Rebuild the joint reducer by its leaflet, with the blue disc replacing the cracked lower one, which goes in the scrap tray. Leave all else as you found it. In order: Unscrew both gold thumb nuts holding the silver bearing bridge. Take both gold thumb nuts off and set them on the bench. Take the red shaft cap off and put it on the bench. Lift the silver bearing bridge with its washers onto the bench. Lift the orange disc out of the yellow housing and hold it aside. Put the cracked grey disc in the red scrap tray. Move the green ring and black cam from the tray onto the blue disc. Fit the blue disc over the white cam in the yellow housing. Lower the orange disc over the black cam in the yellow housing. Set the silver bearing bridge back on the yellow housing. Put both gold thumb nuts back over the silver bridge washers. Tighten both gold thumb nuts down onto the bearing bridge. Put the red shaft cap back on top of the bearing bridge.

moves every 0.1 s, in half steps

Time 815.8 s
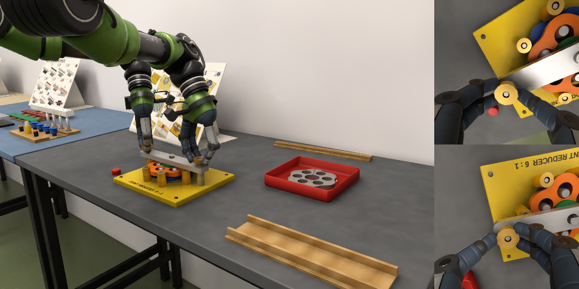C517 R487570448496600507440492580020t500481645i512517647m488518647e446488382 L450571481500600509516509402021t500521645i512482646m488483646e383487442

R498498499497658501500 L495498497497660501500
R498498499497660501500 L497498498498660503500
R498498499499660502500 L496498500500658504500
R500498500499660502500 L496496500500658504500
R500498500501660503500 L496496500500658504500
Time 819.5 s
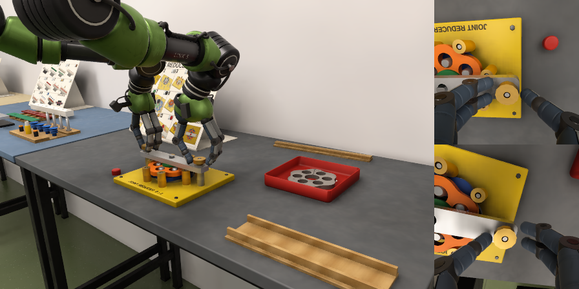C517 R487570449508600498596492473036t500473646i512526647m488526647e453489376 L450571481507600494427509568035t500527645i512474647m488474646e386489433

R495496497498342503500 L495496497500342504500
R496494495496342502500 L495496497498342503500
R498494496497342501500 L496496495499342502500
R498496496497342501500 L494496494497342501500
R498496496497342501500 L494496494497342501500
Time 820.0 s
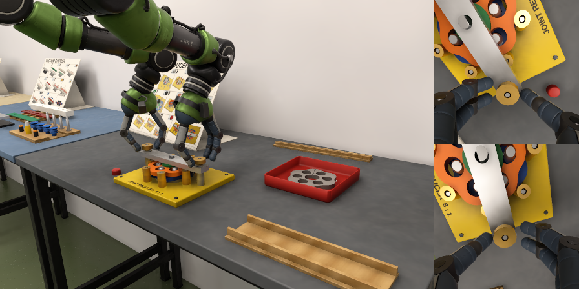C517 R488570449506600506570492571036t500473646i512526647m488526647e456481388 L451571481508600503405509469035t500527645i512474647m488474646e395481442

R498496495498342499500 L496496495497342501500
R498496495498342499500 L498496496497342501500
R498496495497342498500 L498496495496342500500
R500496496498342496500 L498496495497342498500
R499498497498340496500 L498498495497340498500
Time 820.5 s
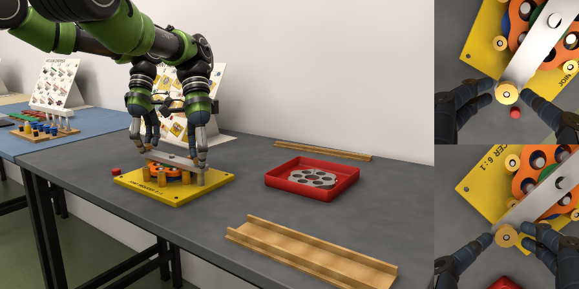C517 R487570449497600508471492595036t500473646i512526647m488526647e449484386 L450571481501600508483508402035t500527645i512474647m488474646e388484444

R500498496499340497500 L499498497499340497500
R501498498499340497500 L500498496499340497500
R502498497500342496500 L501498498499342497500
R501498498502342497500 L501496498499342497500
R501498498502342497500 L501496498500342496500
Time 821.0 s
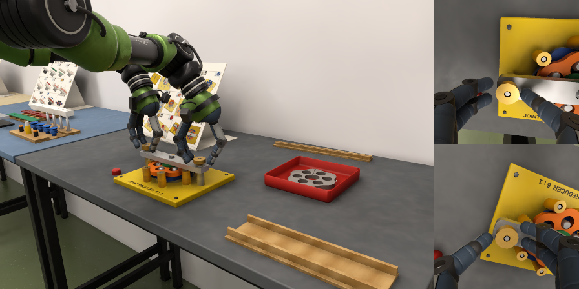C517 R487570449492600501402492519036t500473646i512526647m488526647e442493373 L450571481493600505579509439035t500527645i512474647m488474646e375493436

R502496501504344498500 L501498498502344497500
R502496501504360498500 L503498499502362497500
R503496502505384496500 L504496500503384495500
R503496502505424496500 L504496500503424495500
hold
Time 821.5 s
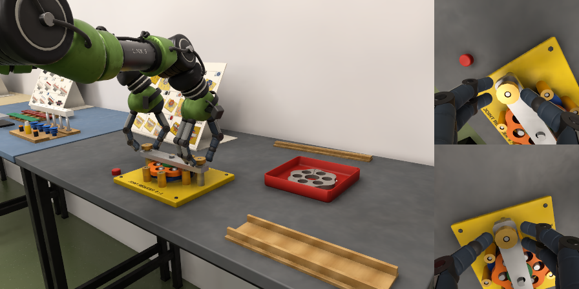C517 R487570449494600495424492436036t500473646i512526647m488526647e440497364 L450570481492600498597508522035t500527645i512474647m488474646e369497428

R500498500503484499500
hold
hold
hold
R498500499t500505500i500495500m500495500 L498500499t500497500i500504500m500504500
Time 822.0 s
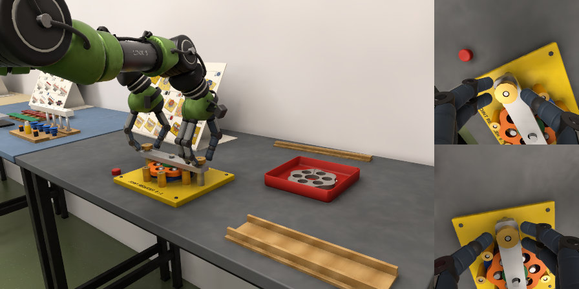C517 R488570449495600496429493430036t500473646i512526647m488526647e439497363 L451570481493600498595507529035t500527645i512474647m488474646e368497427

R498502499t500506500m500494500 L498502499t500496500i500505500m500505500
Rt500506500i500495500m500494500 L498502499499498502500i500505500
Rt500506500i500494500m500494500 Lt500496501i500505500m500505500
Rt500506500i500494500m500494500 Lt500496500i500505500m500505500
R497500498500504500500t500501499i500494500m500499499 L497498498500504500500t500501500i500505500m500505500
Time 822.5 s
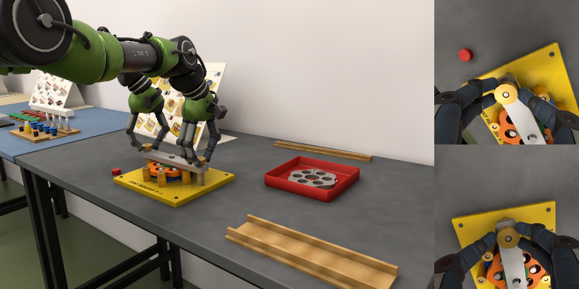C517 R488570449495600496429493430023t500480647i512519647m488520648e440497363 L451571481493600498595508530024t500522646i512481647m488481647e369497428

R498500496500526500500t500506498i500496499m500494498 L497498498500528500500t500499500i500501500m500501500
R498500496499556502500t500514494i500491496m500488496 L498498496500558500500t500490497i500506498m500506498
R499500497499592502500t500522491i500487494m500484494 L499500497500594500500t500481493i500511495m500510496
R499500497499620502500t500518493i500490496m500488496 L499500497500620500500t500477490i500515494m500514494
R498498496498638499500t500519492i500489496m500487495 L498498496501638498500
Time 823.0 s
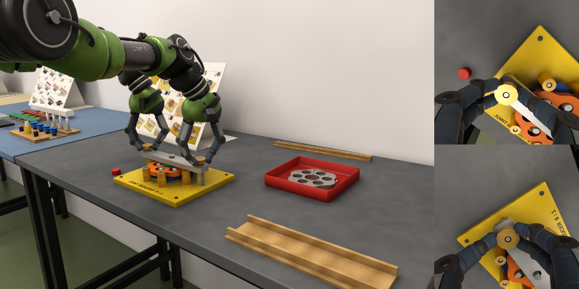C517 R488570449491600499404491473020t500481645i512517646m488519647e440496366 L451571481491600502598509480020t500520645i512483646m488483646e370496430

R498498496499648497500t500521491i500487495m500485494 L496498495499648497500i500515495m500514495
R498498496498650496500t500522490i500485494m500483493 L496496495497652498500t500480492
R498496496498652496500 L495496497497652498500i500515494
R498496496497652498500m500483494 L495496497496652500500
R497496498498652499500 L495496497497652501500
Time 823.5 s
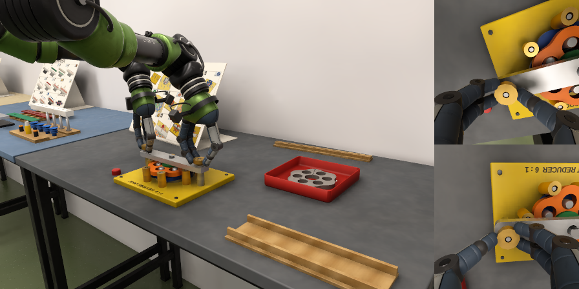C517 R487570448495600506427492568020t500481645i512517646m488519647e444490379 L450571481498600508534509406020t500520644i512483646m488483646e380490439

R497496498497652501500 L495496497497650501500
R497496498497650501500 L495496497497650501500
R498496499497650501500 L495496497498650503500
R497496501497650501500 L496496500498650503500
R497496501499652502500 L496496500498650503500
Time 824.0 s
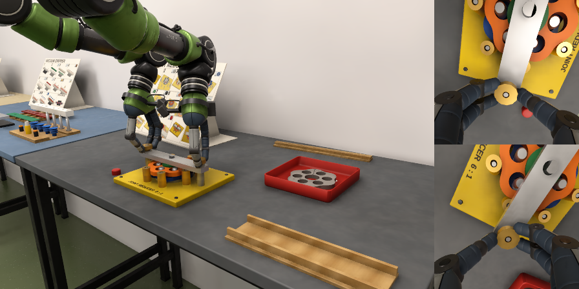C517 R487571448503600508520492598020t500481645i512517646m488518647e452482389 L450571481506600506437509423020t500520644i512483646m488483646e392481445

R497496501499652502500 L496496500499650502500
R500496500499652502500 L496496500499650502500
R500496500501652503500 L496496500501652503500
R500496500501652503500 L496496500501652503500
R500496500501650503500 L497496501501648503500
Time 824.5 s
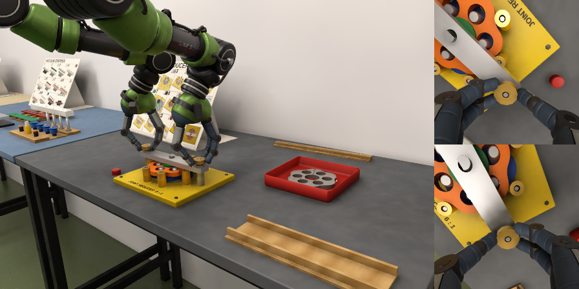C517 R487571449508600502594492534020t500481645i512517646m488518647e456483385 L450571481509600498401509514020t500520644i512483646m488483646e393482440

R500496500501634503500 L496496500502632504500
R501496498501612503500 L496496500503610502500
R501496498503576502500 L497496498503574502500
L497496498502540501500i500517494m500516494
hold
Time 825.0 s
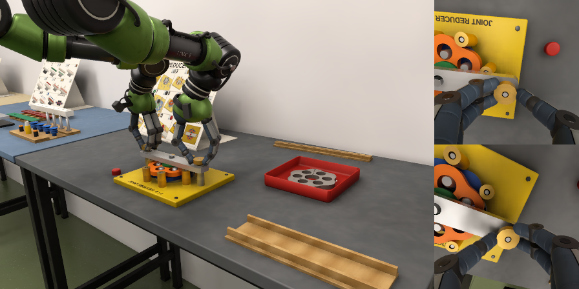C517 R487570449507600498597493476020t500481645i512516646m488519647e453488377 L450571482505600495426507567020t500519644i512482646m488483646e387488433

R500496496
hold
R500496496500502500500
hold
hold
R500496496500524500500 L498496496500522500500
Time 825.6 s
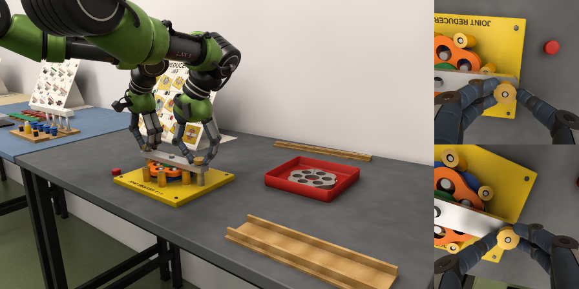C517 R487570449506600497596493474020t500481645i512516646m488519647e453489377 L450571482505600495427507568020t500519644i512482647m488483646e387488433

R500496496501548498500 L498496496500548500500
R500496496501580498500 L498496496500578500500
R501496494501600498500t500521491i500488495m500481492 L499496497500598500500
R499496493502602501500 L498496496500600500500
R498496495502590501500 L498496496501590498500
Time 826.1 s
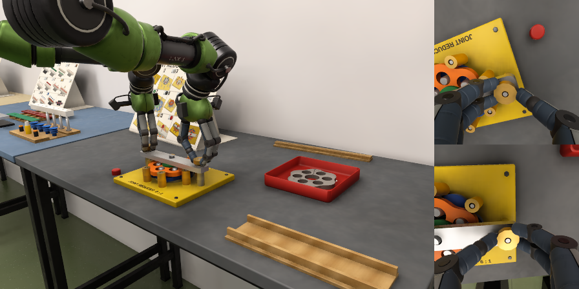C517 R487570450505600494573492433019t500481645i512515646m488519647e449493371 L450571482502600493466508594019t500519644i512482647m488483646e381492429

R497496494502562501500 L497496498501562498500
Lt500482493i500519492m500515494
hold
hold
hold
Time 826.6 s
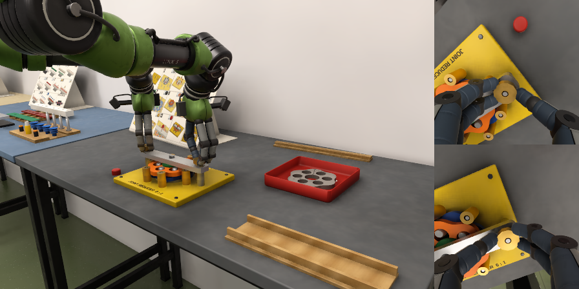C517 R487570450503600494553493416019t500481645i512515645m488519647e447494367 L451571482500600493492507599020t500519644i512481647m488483646e377494428

hold
R495498493500524500500 L496498495500524500500
R495498493500550500500 L496498495500550500500
R495498493500580500500i500490496 L496498495500580500500
R495498493500600500500 L493498496500600500500
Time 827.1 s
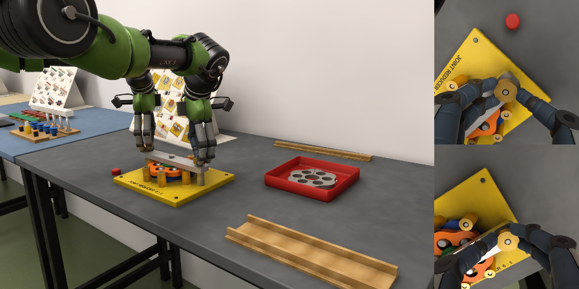C517 R488570449502600493535493406018t500481645i512512645m488520647e445495365 L451571481499600493513507599019t500519644i512480647m488486645e375495427

R492496493500602500500i500494498m500479492 L492498498500602500500i500521491m500510495
R491496495501590498500i500496498 L491498500500590500500
R489496496501562498500t500521491i500499500m500478491 L488496500501560498500i500522490m500506497
Ri500502501 L487496502499534497500i500523490m500503498
L486496504
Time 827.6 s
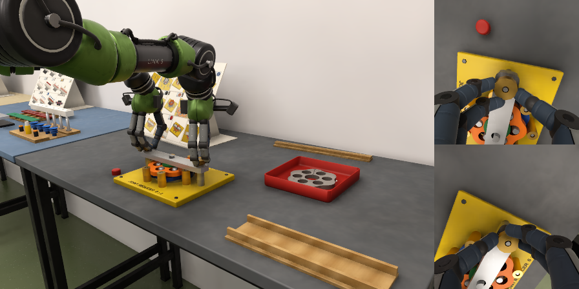C517 R489570449498600493483493402015t500482644i512507643m488520647e442497362 L452571481495600495561507579015t500518644i512479647m488491643e370497426

hold
Li500525490m500501500
Ri500503501m500476490
Rt500516494m500482493 Lt500487496i500519493
Rt500505498i500501500m500494498 Lt500496499i500507498m500501499
R485496498t500499500m500501500 Lt500501500i500499500m500500499
Rt500498500i500503500m500502500 L485496506t500502500i500498500m500498499
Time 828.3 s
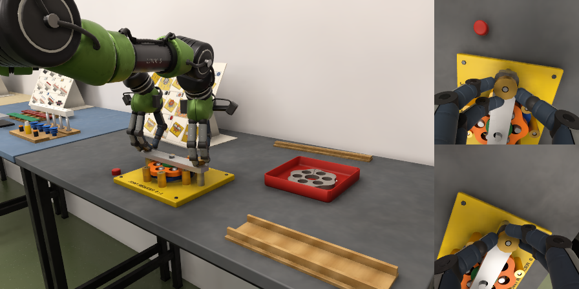C517 R489570449499600493481493402018t500480645i512507643m488522647e441497362 L452571481496600495563507578019t500519645i512477647m488490644e370497426

Rt500497500i500504501m500503500 L485496506499500502500t500503500i500497500m500497500
Rt500497500i500506501m500504500 L486496504499500502500t500504500i500496500m500497500
R486494501t500488500i500523503m500509499 L489496503t500506500m500490500
R486476501t500489500i500529503m500507499 L492480502t500506501i500498500m500488501
R487450499t500493501i500532504 L488462500498498499500t500503500i500500499m500487501
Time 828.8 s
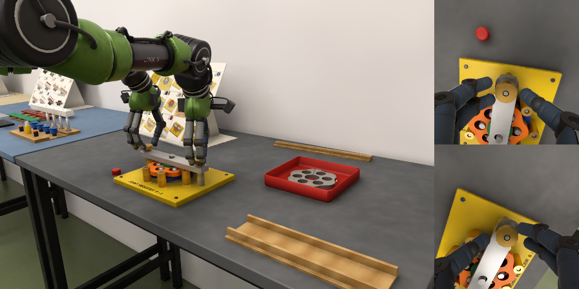C517 R487568449498600493481493402043t500469645i512527645m488530646e441497362 L450569482495600495563507578035t500527645i512473647m488477645e369497426

R498424496i500515502m500501500 L469454498501484498500t500501500m500493501
R507414483500498500500i500501501 L444460498504470498500m500498501
R519432451502490501500i500494500 L412476501506450497500m500502500
R532458415504482500500 L392494501507438495500m500502500
R541482379504474500500 L392520501509440496500
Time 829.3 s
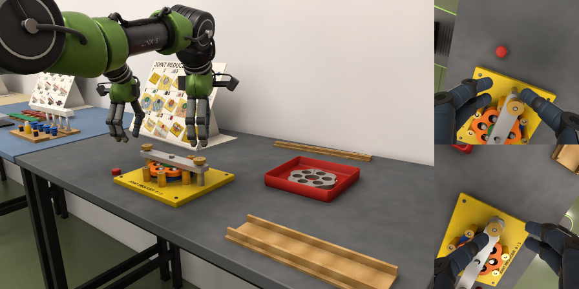C517 R490556441499600494486494401046t500468646i512532646m488530647e439499357 L437564482499600497540503592036t500527645i512474646m488474646e360500421

R550492358507470499500 L410544500508452498500
R552496350507468499500 L440560501504468500500
R550498354507470499500 L468566500
R544500378505474498500 L487566499502492501500
R534500404504480500500 L496558500
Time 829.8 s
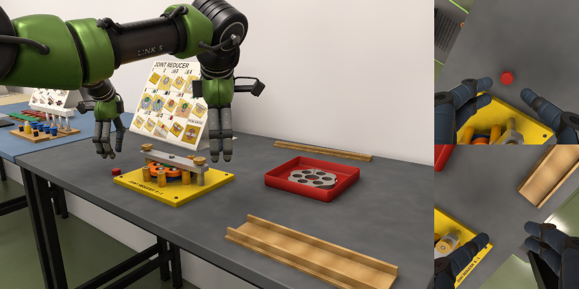C517 R500555414500600499506499400046t500468646i512531646m488530647e434501343 L427575482499600499523501597036t500527645i512474646m488474646e354501417

R520498440 L497540498
hold
R501498487500496500500 L497508498
hold
hold
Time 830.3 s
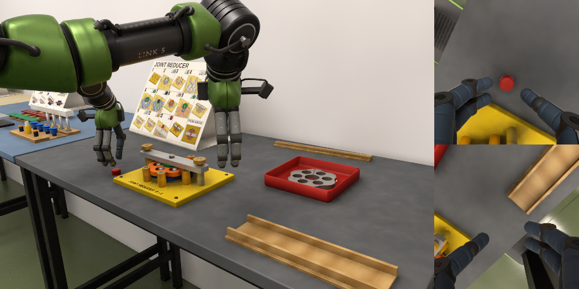C517 R502555408500600500510500401046t500468646i512531646m488530647e433502341 L427579482499600500523500597036t500527645i512474646m488474646e355501417

hold
L500514500
L502528501499500497500
L500540500
L499540502
L497530501
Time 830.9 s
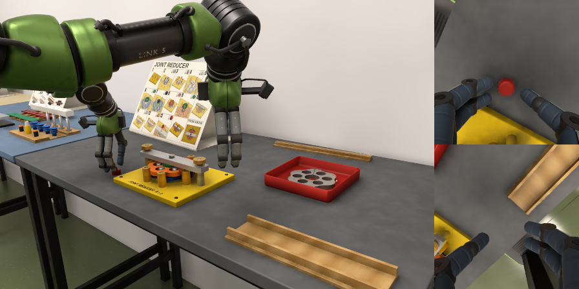C517 R502555408500600500510500401046t500468646i512531646m488530647e433502341 L427585482500600499523501597036t500527645i512474646m488474646e356501419

hold
L498506499
R498498499
hold
hold
Lt500496500i500505500m500504500
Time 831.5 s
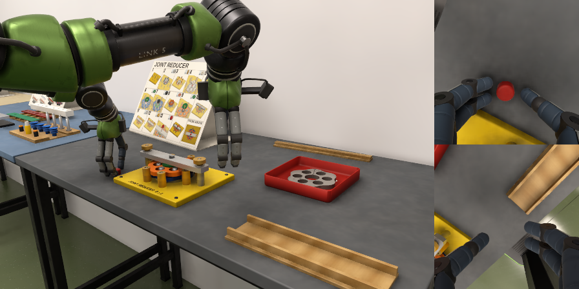C517 R502555408500600500510500401046t500468646i512531646m488530647e433502341 L427587483500600499523500597036t500527645i512474646m488474646e357501419

hold
Lm500504500
Lt500496500i500505500m500504500
Lt500496500i500504500m500504500
Li500504500m500504500
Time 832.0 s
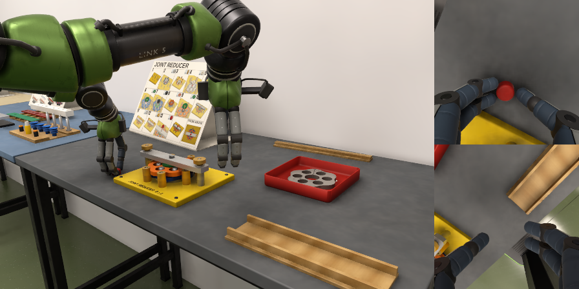C517 R502555408500600500510500401046t500468646i512531646m488530647e433502341 L427587483500600499523500597023t500520645i512481646m488480646e357501419

Lt500496500i500505500m500504500
Lt500496500m500504500
Li500505500m500504500
Lt500501500i500499500m500504500
Lt500497499i500503499m500502499
Lt500491496i500507497m500505497
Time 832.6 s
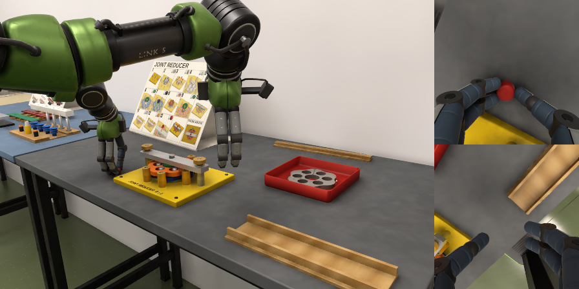C517 R502555408500600500510500401046t500468646i512531646m488530647e433502341 L427587483500600499523500597018t500519645i512484647m488484647e357501419

Lt500485494i500511496m500508496
Lt500489496i500508497m500507498
L498488499t500491497
L498470499i500508497
L498448499t500491497m500508497
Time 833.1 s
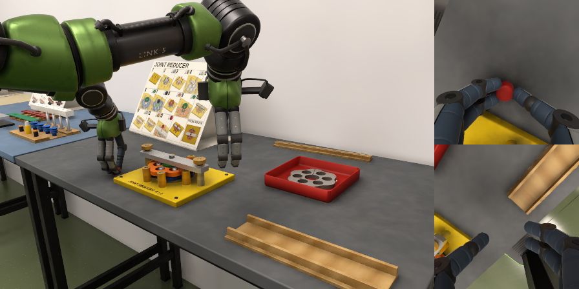C517 R502555408500600500510500401046t500468646i512531646m488530647e433502341 L427585483500600499523500597015t500516644i512485646m488484646e356501419

L498430499i500509497
L501416498t500490497m500509497
L502408497t500490496
L522414489t500489496i500510497
L553432475500502500500t500487495i500511496m500510496
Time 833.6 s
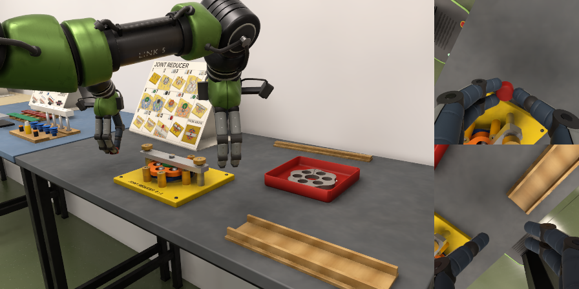C517 R502555408500600500510500401046t500468646i512531646m488530647e433502341 L428570482501600500523500597014t500516644i512485646m488484646e353501417

L589454461500504500500m500511496
L615474450
L631488443500506500500
L636494442
L632498441500506500500
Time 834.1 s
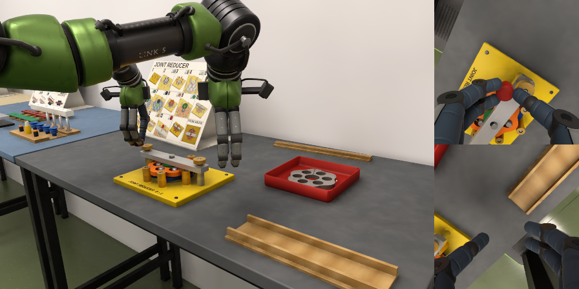C517 R502555408500600500510500401046t500468646i512531646m488530647e433502341 L450564473500600500525500597014t500516644i512485646m488484646e367498420

L619498448
L595504457
L565516470
L536520481498502499500
L515516490
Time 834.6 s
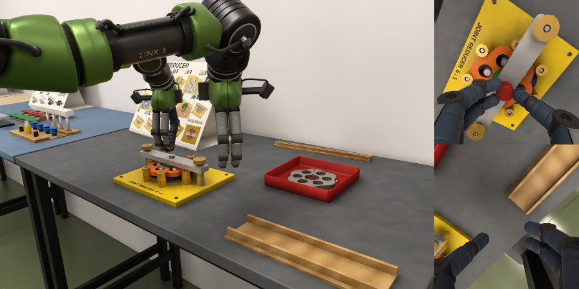C517 R502555408500600500510500401046t500468646i512531646m488530647e433502341 L468567466500600500527500596014t500516644i512485646m488484646e383493423

hold
L498502499
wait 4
L496498500
hold
hold
hold
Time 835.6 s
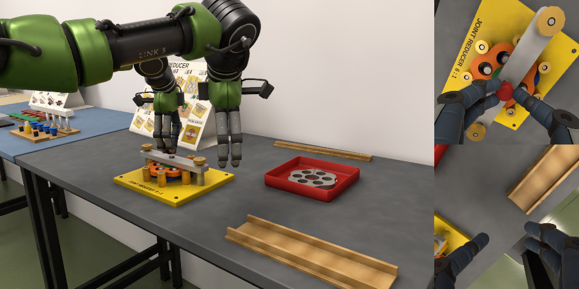C517 R502555408500600500510500401046t500468646i512531646m488530647e433502341 L469568465500600499528501596014t500516644i512485646m488484646e383492423

L497502501503500499500
L496506502
L497510501
L497514501
L497518501
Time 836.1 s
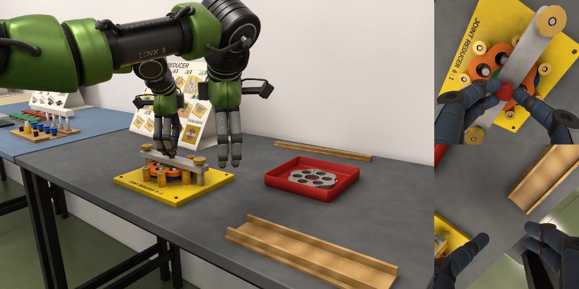C517 R502555408500600500510500401046t500468646i512531646m488530647e433502341 L469569466500600500528500596014t500516644i512485646m488484646e383492423

L497518501
L498518499
L496518500
L496518500
hold
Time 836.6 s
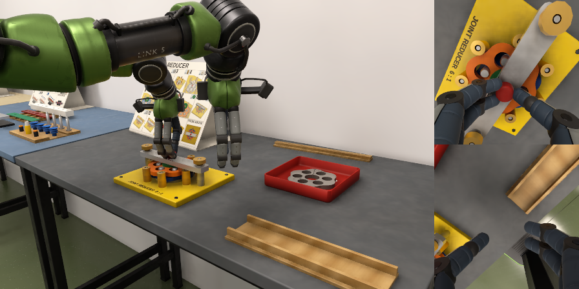C517 R502555408500600500510500401046t500468646i512531646m488530647e433501341 L469571465501600501528499596014t500516644i512486646m488485645e384492423

hold
hold
L496502500
L496492500
L496490500
hold
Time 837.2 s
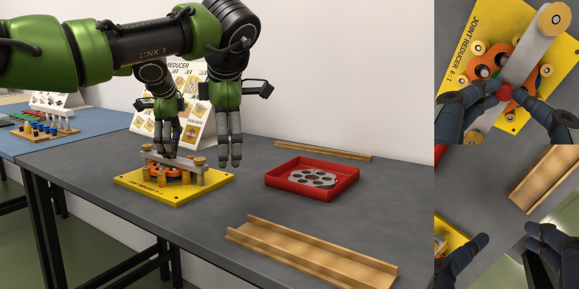C517 R503555408499600500510500401046t500468646i512531646m488530647e433502341 L469571466500600500528500596014t500516644i512485646m488484646e384492423

hold
hold
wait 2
L497498501t500490496i500509497m500508497
L497502501t500496499i500503499m500503499
Lt500501500i500499500m500499500
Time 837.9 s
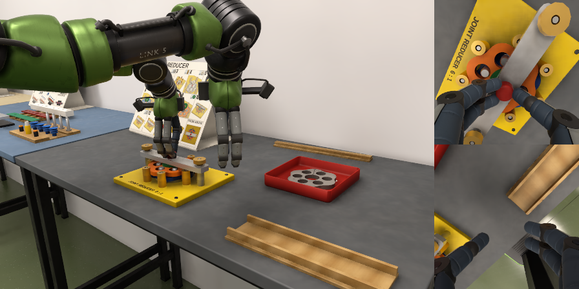C517 R502555408499600500510500401046t500468646i512531646m488530647e433502341 L469571466500600500528499596014t500516644i512485646m488484646e384492423

L497498501t500502500i500498500m500498500
L496480500t500503500i500497500m500497500
L496460500t500504500i500496500m500496500
L485438498t500513501i500486500m500487500
L469428498i500488500m500489500
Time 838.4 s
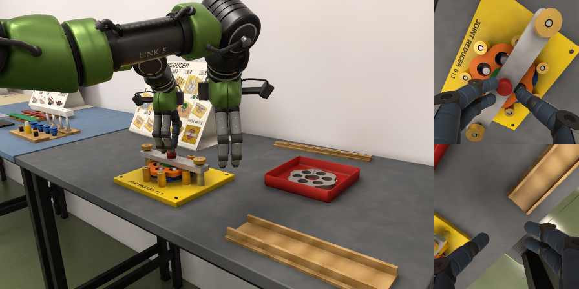C517 R502555408499600500510500401046t500468646i512531646m488530647e433502341 L468566466501600500528499596027t500522645i512479647m488478646e382493422

L436432500
L405442501t500504500m500497500
L377452502
L364456501
L361460502
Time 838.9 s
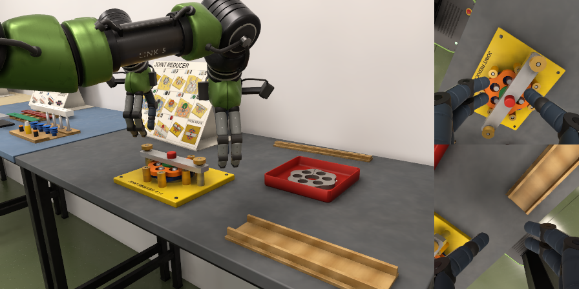C517 R502555408499600500510500401046t500468646i512531646m488530647e433502341 L451554466501600501528499596044t500531645i512470647m488470646e365499418

L370462502
L390470500
L415476500
L447486500
L472492500
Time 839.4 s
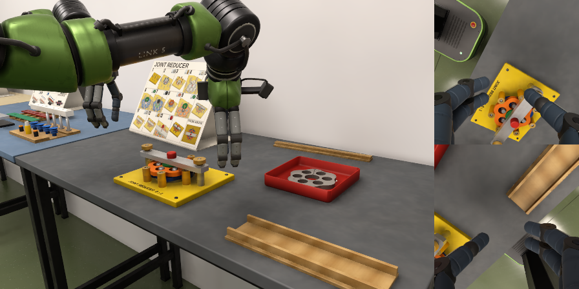C517 R502555408500600500510500401046t500468646i512531646m488530647e433502341 L431549466501600500528499596044t500531645i512470647m488470646e348502412

hold
hold
hold
hold
hold
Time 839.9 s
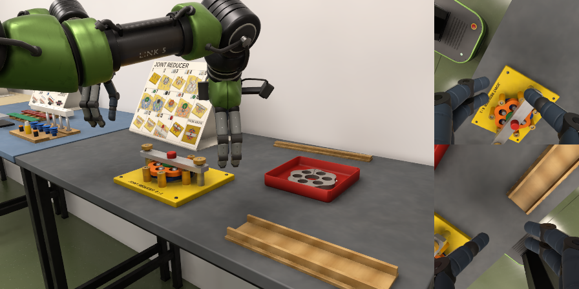C517 R502555408500600500510500401046t500468646i512531646m488530647e433502341 L430548466500600500528500596044t500531645i512470647m488470646e347502411

hold
hold
hold
hold
hold
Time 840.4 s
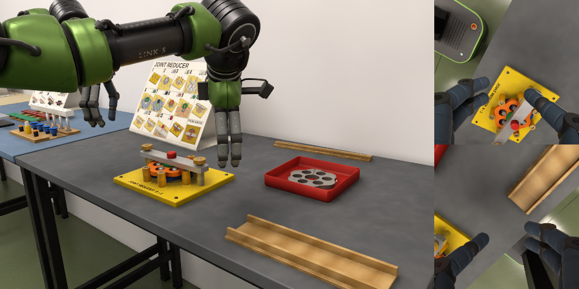C517 R502555408500600500510500401046t500468646i512531646m488530647e433502341 L429548466500600500528500596044t500531645i512470647m488470646e347502411

done
